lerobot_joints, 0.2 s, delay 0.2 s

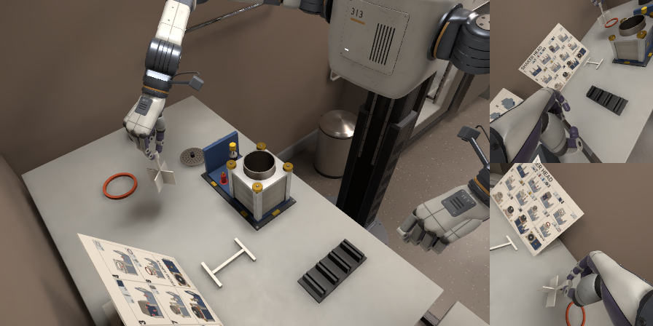R joints 102 45 -110 90 76 -44 36, 668 -208 1102, 4 0 -100, 95 30 4, 4, tips 16 34 124, 16 60 125, 7 45 63, -11 43 56, -22 42 51. L joints 80 94 -83 125 87 -50 4, 433 354 1098, 0 0 -100, -88 48 0, 20, tips 17 -23 106, 17 -72 108, 6 -44 74, -10 -40 66, -22 -39 59. Torso joints 808. Base. Camera 907 404 1678, -46 -53 -71, -73 68 -3
{"right_j1.pos": 101.9, "right_j2.pos": 44.9, "right_j3.pos": -110.2, "right_j4.pos": 89.8, "right_j5.pos": 75.8, "right_j6.pos": -44.4, "right_j7.pos": 36.2, "right_grip.pos": 4, "right_thumb_x.pos": 15.8, "right_thumb_y.pos": 34.0, "right_thumb_z.pos": 124.2, "right_index_x.pos": 16.3, "right_index_y.pos": 59.8, "right_index_z.pos": 125.4, "right_middle_x.pos": 6.5, "right_middle_y.pos": 45.2, "right_middle_z.pos": 63.2, "right_ring_x.pos": -10.6, "right_ring_y.pos": 43.3, "right_ring_z.pos": 55.7, "right_little_x.pos": -22.0, "right_little_y.pos": 41.7, "right_little_z.pos": 50.8, "left_j1.pos": 79.7, "left_j2.pos": 94.3, "left_j3.pos": -83.1, "left_j4.pos": 125.4, "left_j5.pos": 86.7, "left_j6.pos": -50.0, "left_j7.pos": 3.5, "left_grip.pos": 21, "left_thumb_x.pos": 16.7, "left_thumb_y.pos": -22.7, "left_thumb_z.pos": 106.0, "left_index_x.pos": 16.6, "left_index_y.pos": -71.8, "left_index_z.pos": 108.0, "left_middle_x.pos": 6.3, "left_middle_y.pos": -43.9, "left_middle_z.pos": 73.8, "left_ring_x.pos": -10.0, "left_ring_y.pos": -40.4, "left_ring_z.pos": 66.0, "left_little_x.pos": -21.6, "left_little_y.pos": -39.3, "left_little_z.pos": 59.3, "t1.pos": 808.0, "forward.pos": 0.0, "left.pos": 0.0, "turn_left.pos": 0.0}

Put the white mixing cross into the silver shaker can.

{"right_j1.pos": 105.8, "right_j2.pos": 48.4, "right_j3.pos": -104.6, "right_j4.pos": 103.9, "right_j5.pos": 86.8, "right_j6.pos": -47.8, "right_j7.pos": 20.7, "right_grip.pos": 0, "right_thumb_x.pos": 17.1, "right_thumb_y.pos": 44.7, "right_thumb_z.pos": 121.1, "right_index_x.pos": 17.7, "right_index_y.pos": 49.6, "right_index_z.pos": 122.3, "right_middle_x.pos": 6.5, "right_middle_y.pos": 45.0, "right_middle_z.pos": 63.4, "right_ring_x.pos": -10.8, "right_ring_y.pos": 43.7, "right_ring_z.pos": 55.4, "right_little_x.pos": -21.5, "right_little_y.pos": 41.7, "right_little_z.pos": 50.8, "left_j1.pos": 79.7, "left_j2.pos": 94.3, "left_j3.pos": -83.1, "left_j4.pos": 125.3, "left_j5.pos": 86.7, "left_j6.pos": -50.0, "left_j7.pos": 3.5, "left_grip.pos": 21, "left_thumb_x.pos": 17.0, "left_thumb_y.pos": -22.8, "left_thumb_z.pos": 106.5, "left_index_x.pos": 16.5, "left_index_y.pos": -72.3, "left_index_z.pos": 108.2, "left_middle_x.pos": 6.4, "left_middle_y.pos": -43.1, "left_middle_z.pos": 73.5, "left_ring_x.pos": -9.5, "left_ring_y.pos": -40.1, "left_ring_z.pos": 66.0, "left_little_x.pos": -21.4, "left_little_y.pos": -39.4, "left_little_z.pos": 59.3, "t1.pos": 808.1, "forward.pos": 0.0, "left.pos": 0.1, "turn_left.pos": 0.0}
